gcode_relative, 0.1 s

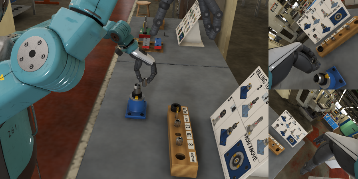R 564 -104 529, 0 0 -100, 100 0 0, 96, tips 15 -12 123, 21 106 124, 4 106 125. L 525 368 183, 0 0 -100, -100 0 0, 16, tips 15 -32 124, 22 -63 125, 4 -62 125. Base. Camera 450 -661 691, 3 88 -48, 100 -2 3

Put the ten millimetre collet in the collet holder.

T2 G91 G1 X-5.1 Y9.0 Z0.0 A0.0 B0.0 C0.0 S0.6
